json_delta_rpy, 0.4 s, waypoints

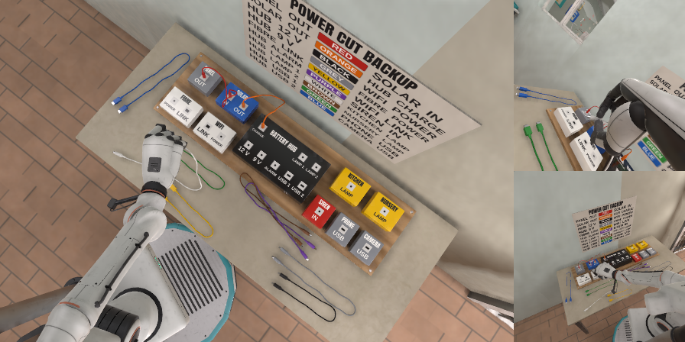R 426 397 218, 35 35 -87, 46 74 48, 0, tips 25 53 155, 27 78 157, 9 64 89, -15 61 80, -31 60 72. Base. Camera 529 49 1277, 7 13 -99, 86 -51 0

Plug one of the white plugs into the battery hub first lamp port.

{"arm": {"position": {"x": 50.9, "y": -42.0, "z": 23.4}, "rotation": {"roll": -4.9, "pitch": -11.5, "yaw": 1.3}, "thumb": {"thumb_x": 0.9, "thumb_y": 8.8, "thumb_z": -4.0}, "index": {"index_x": 1.1, "index_y": -7.9, "index_z": -4.1}, "middle": {"middle_x": 0.0, "middle_y": 0.1, "middle_z": 0.0}, "ring": {"ring_x": -0.3, "ring_y": 0.4, "ring_z": -0.5}, "little": {"little_x": 0.9, "little_y": -0.7, "little_z": 0.2}}}
